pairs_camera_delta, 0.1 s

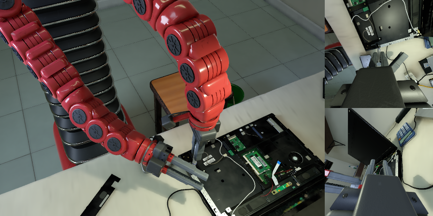R 96 183 705, 89 43 -17, -30 82 49, 24. L 90 120 744, -1 66 75, 27 72 -64, 10. Camera 763, -1 -66 -75

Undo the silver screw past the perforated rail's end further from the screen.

R: position x=+0 y=+0 z=+0 rotation rx=+0.0 ry=+0.0 rz=+0.1 | L: position x=+1 y=+3 z=+4 rotation rx=+0.3 ry=-24.0 rz=-28.1 grip=-10
